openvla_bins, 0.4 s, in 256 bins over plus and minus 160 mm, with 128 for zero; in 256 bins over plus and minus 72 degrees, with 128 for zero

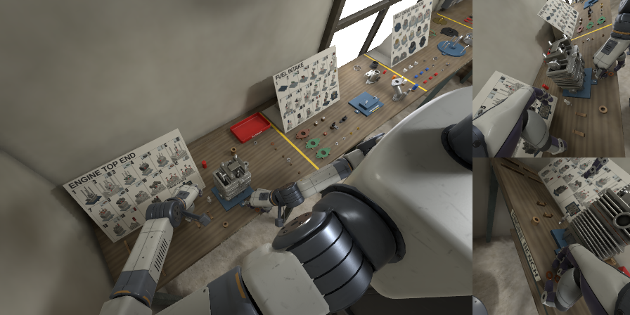R 90 221 985, 0 53 85, -95 -25 16, 15, tips 17 26 107, 17 68 108, 6 43 74, -10 40 66, -21 39 60. L -149 171 817, 0 54 84, -22 82 -53, 81, tips 15 2 124, 24 -95 125, 6 -95 125, -10 -40 66, -21 -39 59. Base. Camera 950, 0 -54 -84

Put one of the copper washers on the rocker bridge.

128 131 132 128 128 128 41 128 128 128 128 128 128 128 128 128 128 128 128 128 128 128 128 128 128 128 128 128 217 128 128 128 128 128 128 128 128 128 128 128 128 128 128 128 128 128 128
